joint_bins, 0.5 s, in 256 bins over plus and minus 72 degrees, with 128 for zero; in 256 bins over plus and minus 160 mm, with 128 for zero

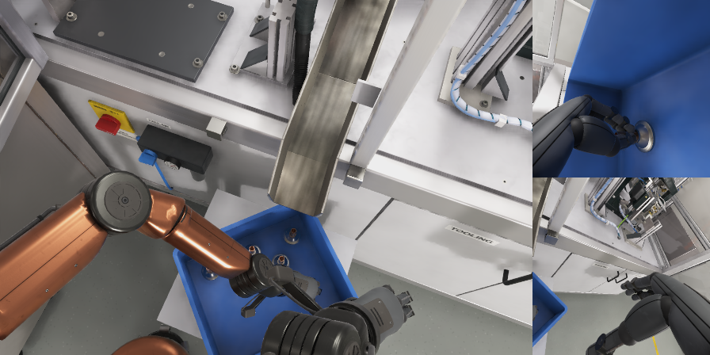R joints -47 45 -25 92 -38 27 57, 555 50 1069, 0 0 -100, 100 0 0, 81, tips 13 -10 103, 18 89 104, 3 90 105, -11 90 102. L joints 41 92 36 81 23 -23 -132, 561 144 661, 22 21 -95, -71 70 -1, 2, tips 13 -32 104, 19 -42 104, 5 -51 105, -8 -36 47. Torso joints 155. Camera 407 60 1650, 18 35 -92, 91 -41 2

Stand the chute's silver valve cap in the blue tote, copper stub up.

128 128 128 128 128 128 128 255 128 128 128 128 128 128 128 128 128 128 128 128 128 128 128 128 128 128 128 101 128 144 129 129 113 129 128 115 130 128 129 131 128
